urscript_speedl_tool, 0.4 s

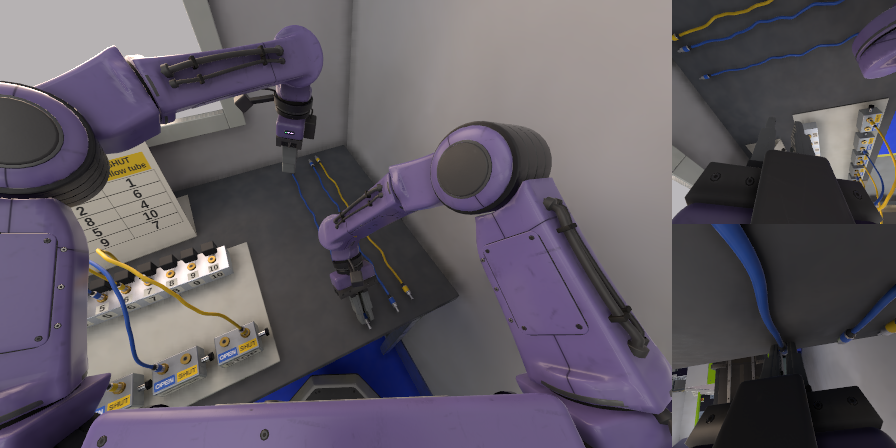R 69 607 182, 29 71 -64, 91 0 41, 11. L -104 368 448, -19 98 0, 0 -1 -100, 24. Base. Camera 1486, 0 80 60, 100 0 0

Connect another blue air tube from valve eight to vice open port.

speedl(in_tool([-0.048, 0.001, -0.040, 0.00, 0.00, 0.00]), a=5) # right
rq_move(254) # right
speedl(in_tool([0.022, -0.045, 0.083, 0.16, -0.31, 0.56]), a=5) # left
rq_move(189) # left
set_base([0.000, 0.000, 0.000])
